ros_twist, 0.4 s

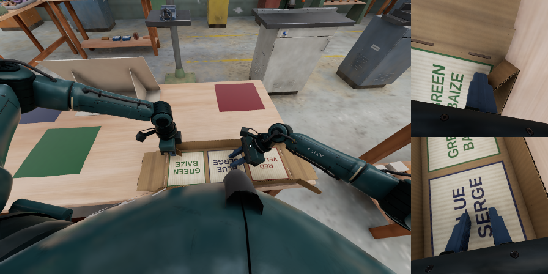R 425 -41 18, -14 61 -78, 97 23 1, 30. L 408 200 36, 0 0 -100, 97 24 0, 0. Base. Head 10 52. Camera 101 13 563, 61 11 -79, 17 -98 0

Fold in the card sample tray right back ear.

right_twist: {linear: {x: 0.000, y: 0.000, z: 0.000}, angular: {x: 0.00, y: 0.00, z: 0.00}}
right_gripper: {position: 0.030}
left_twist: {linear: {x: -0.051, y: 0.080, z: -0.002}, angular: {x: 0.00, y: 0.00, z: 0.00}}
left_gripper: {position: 0.000}
cmd_vel: {linear: {x: 0.000, y: 0.000}, angular: {z: 0.000}}
head: {pan: 0.00, tilt: 0.00}
